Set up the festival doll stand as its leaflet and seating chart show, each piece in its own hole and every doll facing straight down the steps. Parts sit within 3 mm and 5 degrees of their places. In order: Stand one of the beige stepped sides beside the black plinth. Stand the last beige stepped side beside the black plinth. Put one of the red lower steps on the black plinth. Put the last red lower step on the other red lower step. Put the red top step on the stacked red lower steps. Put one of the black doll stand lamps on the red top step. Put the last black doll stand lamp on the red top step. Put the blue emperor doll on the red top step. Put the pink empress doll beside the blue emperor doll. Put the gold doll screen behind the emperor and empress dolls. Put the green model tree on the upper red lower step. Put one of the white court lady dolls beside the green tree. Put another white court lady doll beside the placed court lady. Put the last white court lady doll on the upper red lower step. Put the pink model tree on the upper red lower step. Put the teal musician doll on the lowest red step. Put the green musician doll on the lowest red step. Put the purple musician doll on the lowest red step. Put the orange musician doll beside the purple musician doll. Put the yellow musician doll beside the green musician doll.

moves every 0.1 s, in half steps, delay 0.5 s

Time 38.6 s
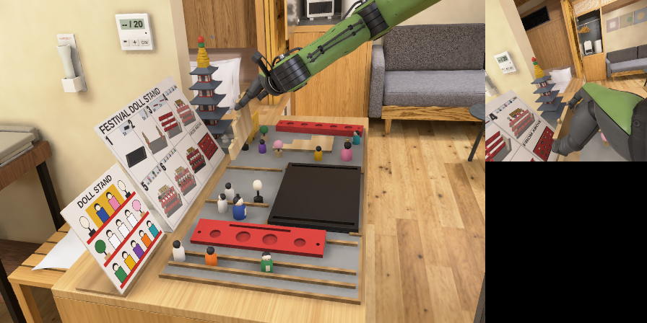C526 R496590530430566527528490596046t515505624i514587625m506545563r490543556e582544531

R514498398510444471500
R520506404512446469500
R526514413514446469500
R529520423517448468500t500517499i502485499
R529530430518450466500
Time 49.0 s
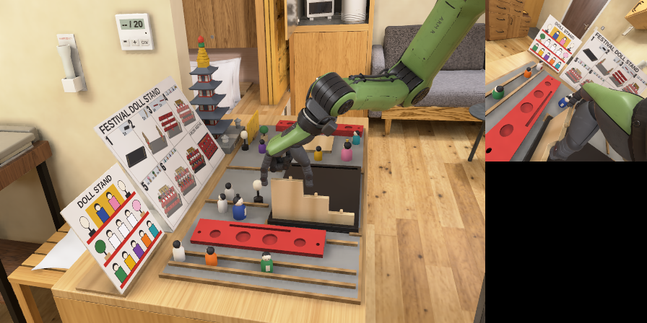C526 R518616458504600503403504525058t515497624i515597625m506543570r490541561e595578500

R499462497
R498478499
hold
R500500500500500500500
hold
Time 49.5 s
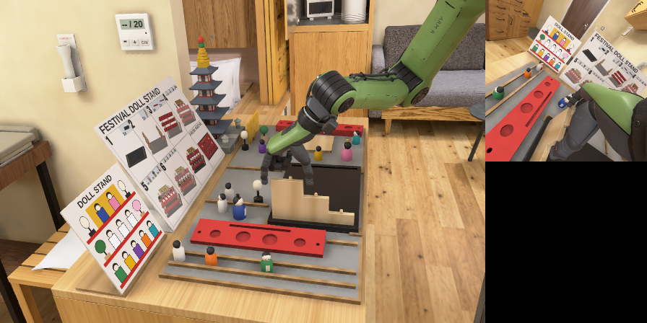C526 R518613458505600504403503525058t515497624i515597625m506543574r490540566e593578500

hold
B500500497
B500500489
B500500476
R502500501 B500500462
R502500504 B500500449
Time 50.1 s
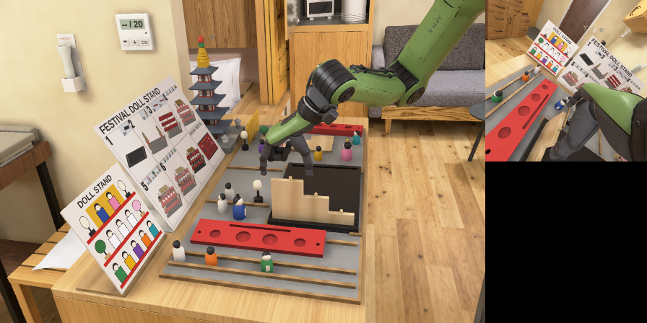C526 R518609458504600506403503525058t515497624i515597625m506543574r490540566e592578499

B500500439
B500500432
R502498501500500500500 B500500426
B500500421
B500500419
